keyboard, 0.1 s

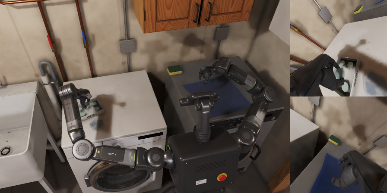R 346 954 1097, -14 99 -3, -23 0 97, 28, tips 15 17 124, 15 76 126, 6 44 74, -10 40 66, -21 39 60. L -349 988 936, 0 100 0, -25 0 -97, 16, tips 15 -26 124, 15 -69 125, 6 -45 63, -10 -43 56, -22 -42 51. Camera 1081, -1 70 71, 100 1 0

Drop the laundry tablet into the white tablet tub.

L> d1 f14 w3 x15
